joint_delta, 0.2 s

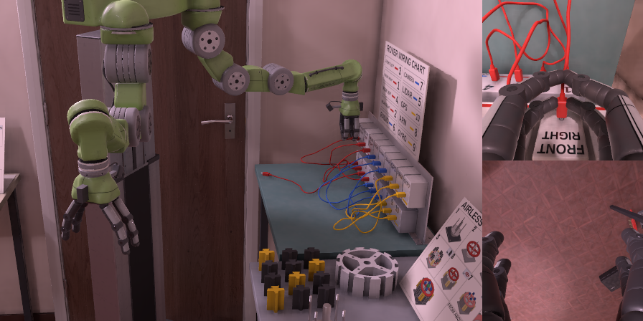R joints 63 6 87 23 111 158 44, 296 -617 297, 0 0 -100, 100 7 0, 126, tips 18 -74 147, 18 74 147, -18 74 147, -18 -74 147. L joints 51 35 36 25 40 -116 -70, 454 644 157, 3 1 -100, -52 85 -1, 0, tips 18 5 145, 18 -3 145, -18 -12 146, -18 11 146. Torso joints 822. Base. Camera 1062 -1502 918, -41 83 -37, 89 45 1

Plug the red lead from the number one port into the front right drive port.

R499500500500499500501500t500500500i500500500m500500500r500500500 L498517485493496509498500t500474482i500537472m500541471r500459471 B500500500
